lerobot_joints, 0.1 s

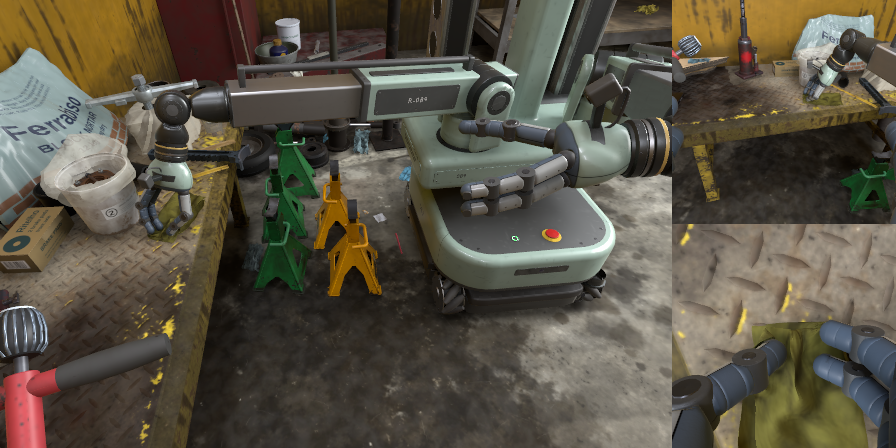R joints 77 96 240 18 -77 29, 287 -870 469, 36 -25 -90, -32 -94 13, 18, tips 0 -7 145, 12 31 147, -12 26 146. L joints -29 106 244 76 -81 19, 540 -369 760, -27 -95 -18, -96 28 0, 126, tips 0 75 145, 12 -74 147, -12 -74 147. Torso joints 106. Camera 916 -546 1024, -73 3 -68, 8 100 -4
{"right_j1.pos": 76.9, "right_j2.pos": 96.3, "right_j3.pos": 240.0, "right_j4.pos": 17.6, "right_j5.pos": -77.0, "right_j6.pos": 29.4, "right_grip.pos": 15, "right_thumb_x.pos": 0.0, "right_thumb_y.pos": -6.9, "right_thumb_z.pos": 144.7, "right_index_x.pos": 11.5, "right_index_y.pos": 30.6, "right_index_z.pos": 147.2, "right_middle_x.pos": -11.5, "right_middle_y.pos": 26.5, "right_middle_z.pos": 145.9, "left_j1.pos": -29.0, "left_j2.pos": 106.4, "left_j3.pos": 243.6, "left_j4.pos": 76.5, "left_j5.pos": -80.8, "left_j6.pos": 18.6, "left_grip.pos": 100, "left_thumb_x.pos": 0.0, "left_thumb_y.pos": 75.1, "left_thumb_z.pos": 145.5, "left_index_x.pos": 11.5, "left_index_y.pos": -74.1, "left_index_z.pos": 146.5, "left_middle_x.pos": -11.5, "left_middle_y.pos": -74.1, "left_middle_z.pos": 146.5, "t1.pos": 106.0}

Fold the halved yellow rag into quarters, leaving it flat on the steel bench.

{"right_j1.pos": 76.8, "right_j2.pos": 96.1, "right_j3.pos": 243.1, "right_j4.pos": 17.1, "right_j5.pos": -77.6, "right_j6.pos": 29.7, "right_grip.pos": 18, "right_thumb_x.pos": 0.0, "right_thumb_y.pos": -8.7, "right_thumb_z.pos": 145.6, "right_index_x.pos": 11.5, "right_index_y.pos": 30.8, "right_index_z.pos": 147.1, "right_middle_x.pos": -11.5, "right_middle_y.pos": 30.7, "right_middle_z.pos": 147.0, "left_j1.pos": -29.0, "left_j2.pos": 106.4, "left_j3.pos": 243.9, "left_j4.pos": 76.5, "left_j5.pos": -80.8, "left_j6.pos": 18.6, "left_grip.pos": 100, "left_thumb_x.pos": 0.0, "left_thumb_y.pos": 75.2, "left_thumb_z.pos": 145.4, "left_index_x.pos": 11.5, "left_index_y.pos": -74.1, "left_index_z.pos": 146.5, "left_middle_x.pos": -11.5, "left_middle_y.pos": -74.1, "left_middle_z.pos": 146.5, "t1.pos": 105.8}
